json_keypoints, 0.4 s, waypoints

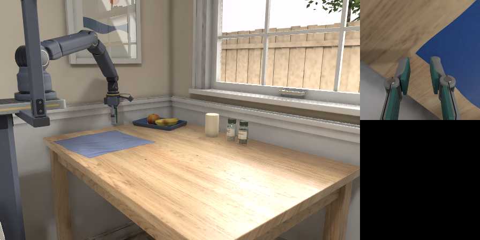R 562 314 53, 0 -1 -100, -63 -78 0, 28. Camera -161 -1115 381, 62 76 -20, 77 -63 0
{"arm": {"points": [562.1, 314.9, 172.5, 577.5, 332.6, 52.5, 547.4, 295.6, 52.6]}}

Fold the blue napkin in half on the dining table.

{"arm": {"points": [561.8, 315.8, 134.1, 576.7, 334.3, 14.1, 546.4, 297.5, 14.2]}}
